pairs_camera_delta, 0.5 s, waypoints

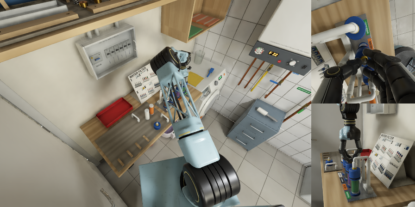R 224 -191 1250, 1 62 78, 46 69 -56, 10, tips 0 -14 176, 30 7 178, 0 19 178, -30 10 178. Camera 1046, 0 -62 -78

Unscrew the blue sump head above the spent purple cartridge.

position x=-1 y=-1 z=+1 rotation rx=+0.0 ry=-2.8 rz=-2.8 grip=-10 thumb thumb_x=+0 thumb_y=+25 thumb_z=-13 index index_x=+0 index_y=-12 index_z=-6 middle middle_x=+0 middle_y=-15 middle_z=-6 ring ring_x=+0 ring_y=-10 ring_z=-5
